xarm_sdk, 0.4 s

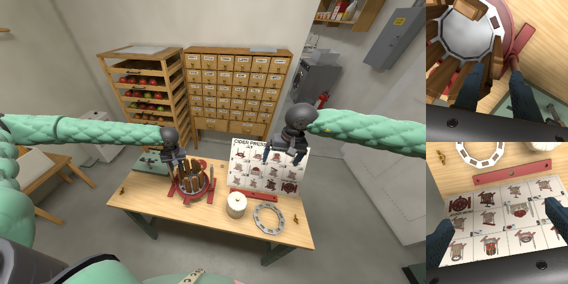R 568 -189 353, 0 0 -100, 0 100 0, 110. L 561 277 214, 0 0 -100, -32 95 0, 32. Camera 146 15 802, 73 13 -67, 17 -99 0
right.set_servo_cartesian([568.1, -189.4, 353.0, -179.9, -0.1, 180.0])
right.set_gripper_position(850)
left.set_servo_cartesian([560.8, 276.5, 213.7, 179.9, 0.0, -161.6])
left.set_gripper_position(247)

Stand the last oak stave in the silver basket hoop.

right.set_servo_cartesian([567.7, -189.9, 353.2, -179.8, -0.1, 180.0])
left.set_servo_cartesian([583.6, 309.8, 286.2, 180.1, 0.2, -154.5])
